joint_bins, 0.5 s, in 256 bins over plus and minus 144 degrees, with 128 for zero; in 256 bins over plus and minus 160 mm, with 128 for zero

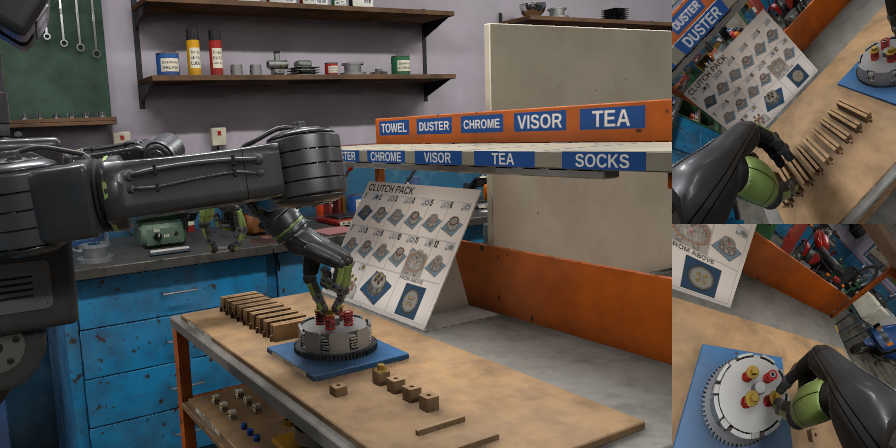R joints 95 21 -101 104 58 -94 113, 502 -67 109, 1 0 -100, 87 -49 1, 0, tips 13 35 124, 16 55 125, 7 45 63, -10 42 56, -22 42 51. L joints 95 76 -87 122 76 -65 35, 448 284 173, -2 -1 -100, -97 25 2, 21, tips 15 -29 125, 24 -65 126, 6 -64 125, -10 -41 66, -21 -39 59. Torso joints 432. Base. Camera -30 -1052 398, 48 87 -14, 87 -49 -5

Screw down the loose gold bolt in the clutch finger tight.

133 113 119 103 156 118 163 0 128 128 128 128 128 128 128 128 128 128 128 128 128 128 128 128 128 128 128 128 128 128 56 128 128 128 128 128 128 128 128 128 128 128 128 128 128 128 127 128 128 128
